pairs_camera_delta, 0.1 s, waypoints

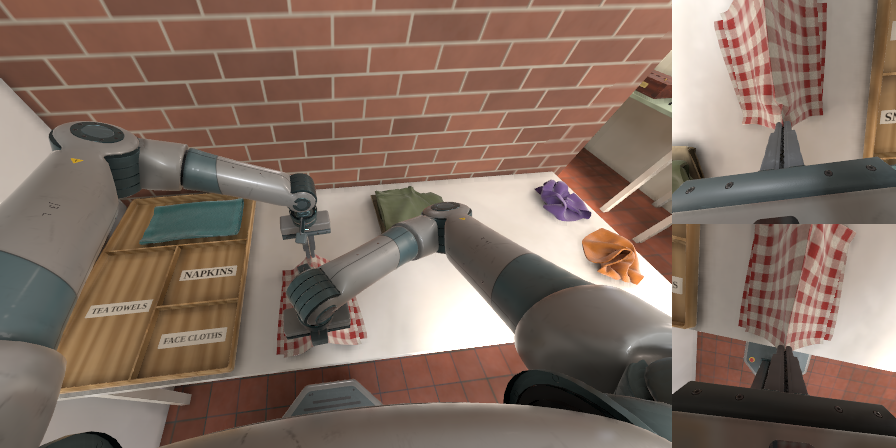R -39 281 601, 0 63 78, 98 -14 12, 3. L -81 91 759, 1 63 78, -98 14 -11, 3. Base. Head -7 51. Camera 1575, 0 -63 -78

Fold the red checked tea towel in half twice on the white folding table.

R: position x=-12 y=-23 z=-32 rotation rx=-0.3 ry=+0.5 rz=+0.3 grip=-3 | L: position x=-11 y=-22 z=-31 rotation rx=+0.0 ry=-0.2 rz=+0.5 grip=-1 | base forward=+1 left=+0 turn_left=+0.0
